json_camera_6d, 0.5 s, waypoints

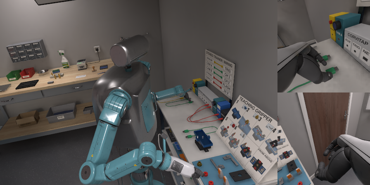R 229 310 813, 63 34 70, 65 26 -71, 12, tips 17 28 106, 18 66 108, 6 43 74. L 437 60 1738, 62 67 41, 11 44 -89, 13, tips 15 -27 124, 15 -66 125, 6 -43 75. Base. Camera 933, -13 -88 -45
{"right": {"position": [0.229, 0.310, 0.813], "rotation": [0.426, -0.903, 0.055, 0.650, 0.263, -0.713], "gripper": 0.012, "thumb": [0.017, 0.028, 0.106], "index": [0.018, 0.066, 0.108], "middle": [0.006, 0.043, 0.074]}, "left": {"position": [0.437, 0.060, 1.738], "rotation": [0.774, -0.601, -0.197, 0.115, 0.440, -0.891], "gripper": 0.013, "thumb": [0.015, -0.027, 0.124], "index": [0.015, -0.066, 0.125], "middle": [0.006, -0.043, 0.075]}, "base": [0.000, 0.000, 0.000]}

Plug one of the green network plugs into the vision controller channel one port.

{"right": {"position": [0.229, 0.310, 0.813], "rotation": [0.426, -0.903, 0.055, 0.650, 0.263, -0.713], "gripper": 0.012, "thumb": [0.017, 0.027, 0.106], "index": [0.018, 0.066, 0.108], "middle": [0.006, 0.044, 0.074]}, "left": {"position": [0.444, 0.079, 1.752], "rotation": [0.775, -0.598, -0.202, 0.107, 0.440, -0.892], "gripper": 0.013, "thumb": [0.015, -0.026, 0.125], "index": [0.015, -0.066, 0.125], "middle": [0.006, -0.043, 0.074]}, "base": [0.000, 0.000, 0.000]}
